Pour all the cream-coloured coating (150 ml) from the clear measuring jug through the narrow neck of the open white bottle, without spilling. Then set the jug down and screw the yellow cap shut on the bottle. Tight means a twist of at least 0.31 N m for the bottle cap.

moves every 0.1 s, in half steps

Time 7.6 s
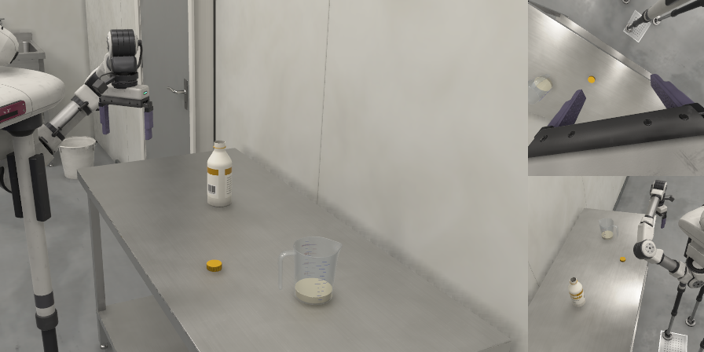C521 R415624638500600500405500531110e385607712

hold
hold
R501502496498500502500
R500504488494502501500
R502508480489504502500e502502500
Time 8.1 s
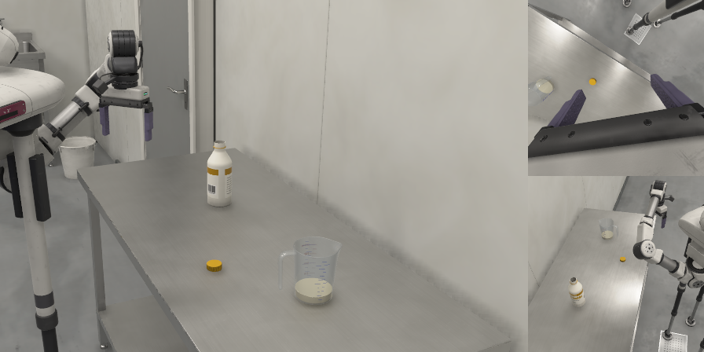C521 R415625636499600497405500532110e385608712

R502510472487506504500e500500500
R501510464482506507500e502504500
R501510455478506508500e506508501
R502512449472508507500e507510504
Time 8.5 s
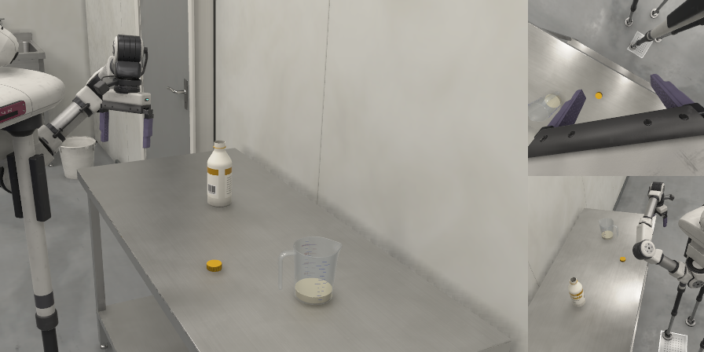C521 R416627628494598483407501536110e386609712

R501510441468508506500e507510504
R503506435466506508500e507512504
R504502429462506509500e510512502
R507498424457504510500e509514504
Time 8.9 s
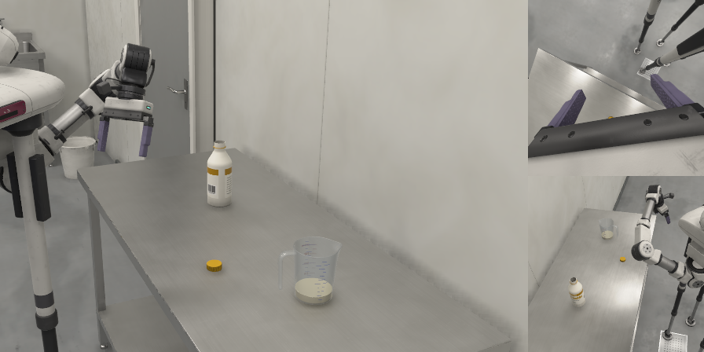C521 R416628613487590458409505540110e388611713

R509492422455502511500e509516504
R514484421451500511500e511518504
R522476421449496510500e511520504
R529470424447490510500e511520504
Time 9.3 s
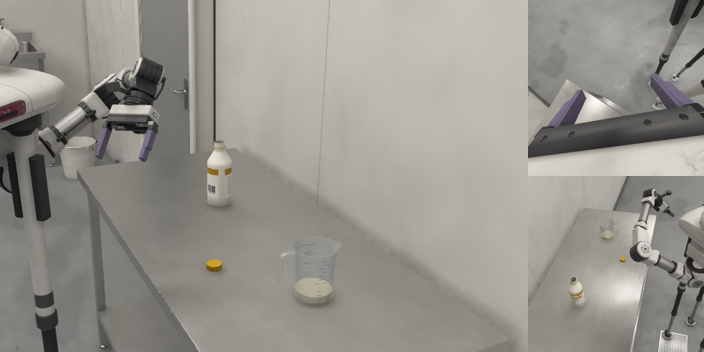C521 R420625596481568430407511536110e390614713

R541464429447484510500e511522506
R551460437447480510500e511522504
R564460445447476510500e511522504
R580462457447470510500e511524504
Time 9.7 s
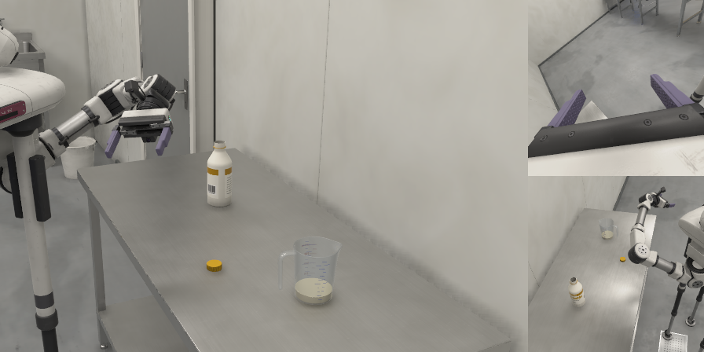C521 R432616583490535407402514516110e393618713

R594466470449464510500e513524505
R607474483455458511500e514524503
R617486495459452512500e516526501
R623500506464448509500
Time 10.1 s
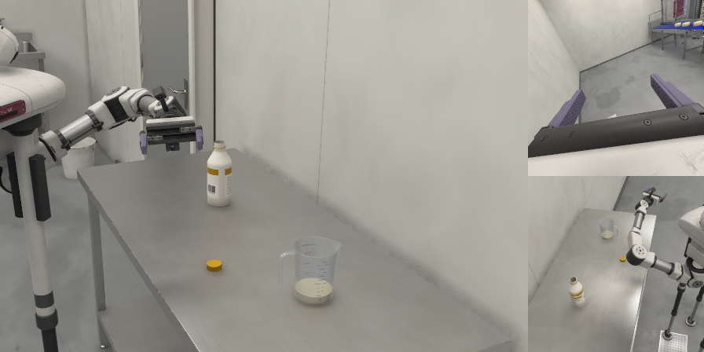C521 R455612580519504402402505481110e396623713

R628516515470446508500
R626530523474446507500
R620544530478444508500e525538485
R610556532484444507500
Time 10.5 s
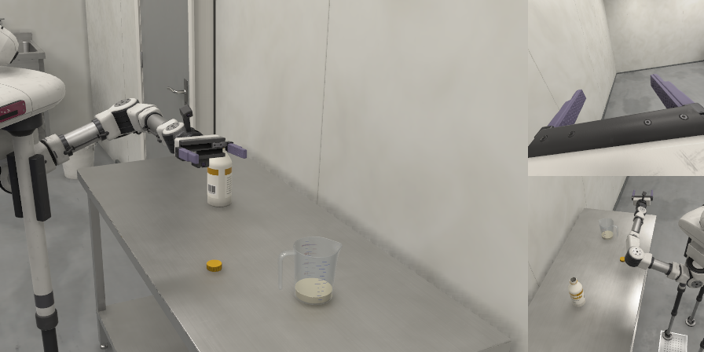C521 R482619584556490418417493444110e402631711

R598566530489446504500e532546472
R583570525492448500500
R570576526496448501500e534552464
R556576527498450502500
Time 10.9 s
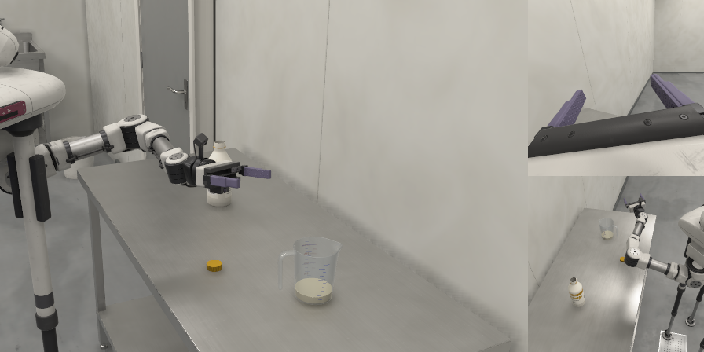C521 R499635590583487445444489418110e408641704

R544578527500454502500
R531580527502456502500e524550460
R519580528502456502500
R509576528504458501500
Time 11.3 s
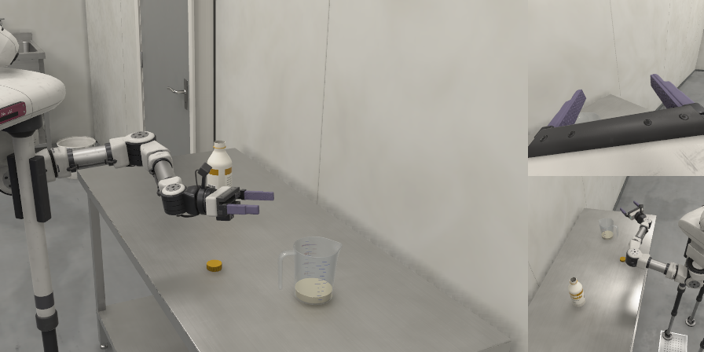C521 R505652596596489475473489404110e414652696

R499570524506462501500
R491568523505466503500
R486564522505468503500e511542465
R482558521506470501500
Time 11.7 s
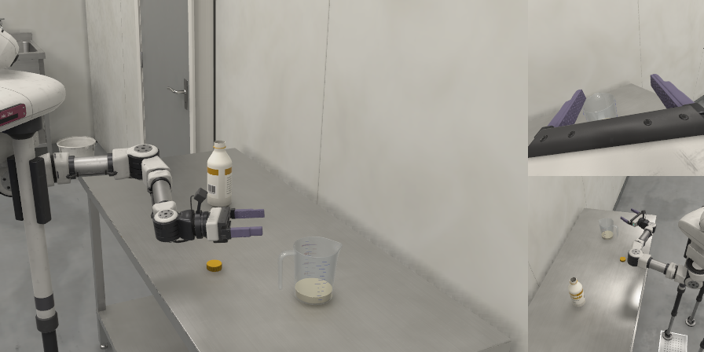C521 R503665601600491496496493400110e416660688

R478552518506472501500
R478542516504476501500
R477540512504480501500
R479534512504482501500
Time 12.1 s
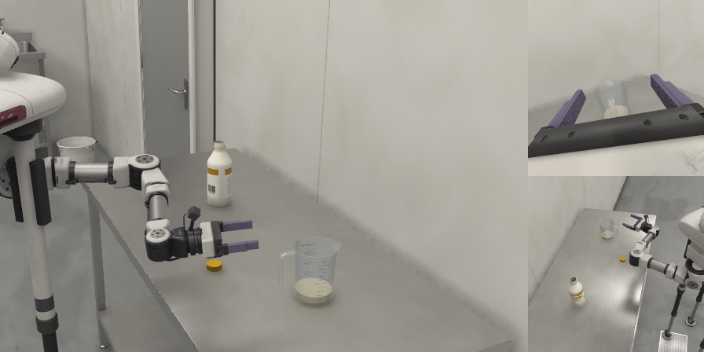C521 R498675605598491515515497401110e417666683

R482528511504484501500
R484522507504488501500
R487516504504492501500
R491510504502494500500
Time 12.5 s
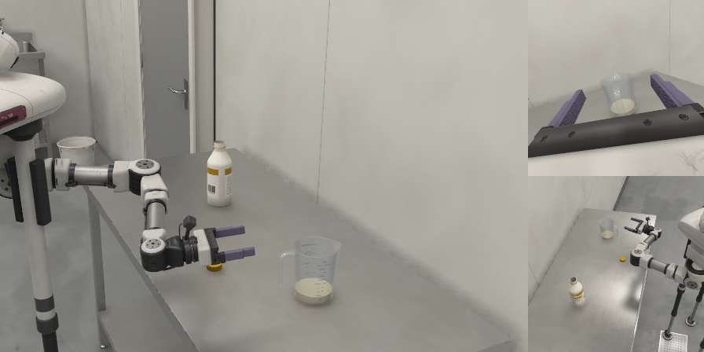C521 R495680606597491523523500403110e418668680

hold
hold
hold
R502504500500500500489
R505508503500500498479
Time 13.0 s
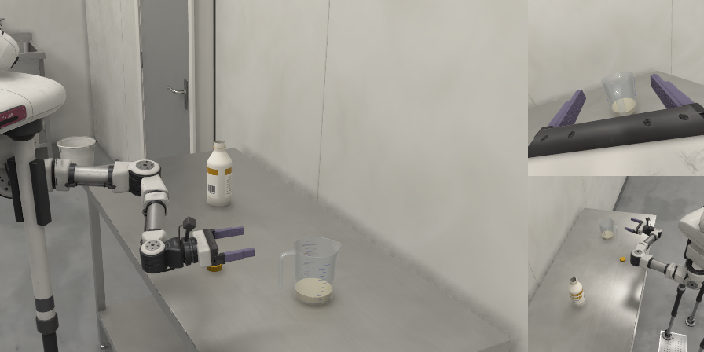C521 R495681607597491524524500403110e418669679

R511512504
R517516505501500496468
R521520508501500496500
R526522513501500496482
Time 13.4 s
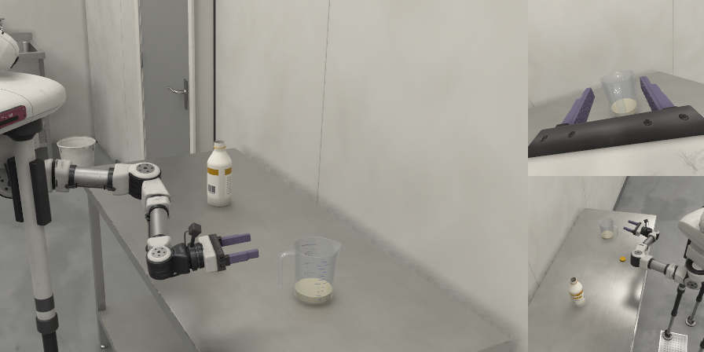C521 R499684608596488524524500403071e418671679

R530522514501500494500
R532526514501500494489
R534526513503502495500
R538522516502502492489
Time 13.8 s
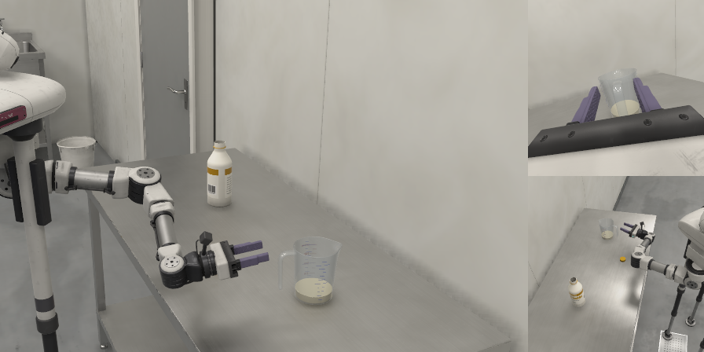C521 R505689611596484524524500403057e418674678

R538520516502500492500
R538516512501500494500
R537512511501500494500
R532510512503500495500
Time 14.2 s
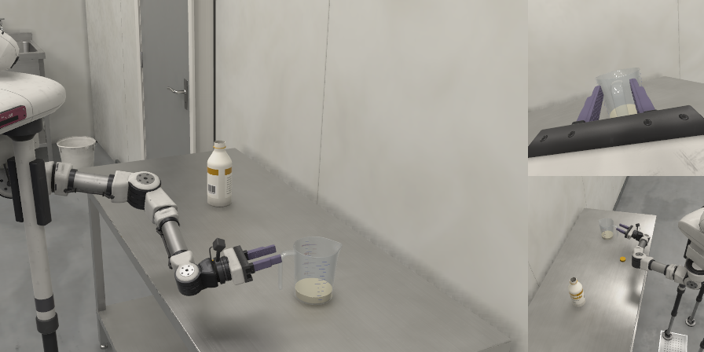C521 R514693614595478524524500403046e417677676

R529508510
R527504507
R526502505
R522502504
